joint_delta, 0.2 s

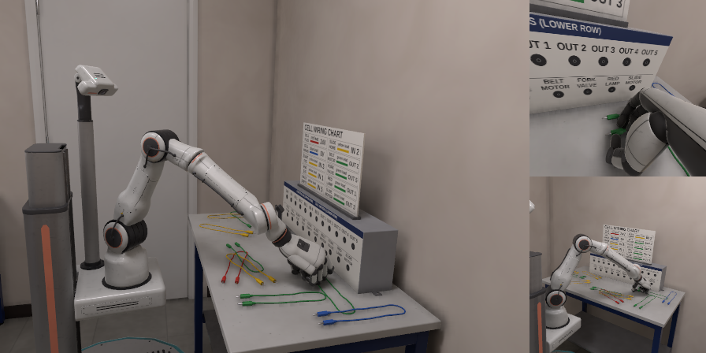R joints 43 19 104 44 32 -42, 626 -341 -3, 28 32 -90, 76 -65 0, 8, tips 25 45 153, 25 88 156, 9 61 105, -14 57 94, -30 55 85. Torso joints 284. Base. Camera 24 -1375 573, 37 91 -20, 93 -37 4

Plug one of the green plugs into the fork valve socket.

R500503503507497494499t499501502i499500501m499500500r500500500l501500500 B500500500
